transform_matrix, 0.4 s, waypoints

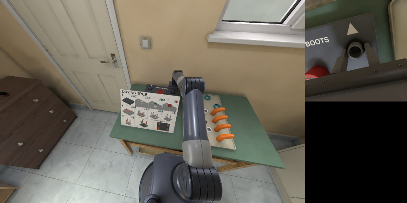R 734 86 73, 17 0 -99, 1 -100 0, 40. Base. Head 10 51. Camera 17 166 769, 63 11 -77, 17 -99 0
matrix: 0.985 0.009 0.172 0.734 0.009 -1.000 0.002 0.086 0.172 0.000 -0.985 0.073; gripper: 0.040
base: 0.000 0.000 0.000
head: 0.169 0.882

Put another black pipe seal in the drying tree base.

matrix: 0.985 0.009 0.171 0.734 0.009 -1.000 0.001 0.086 0.171 0.000 -0.985 0.073; gripper: 0.056
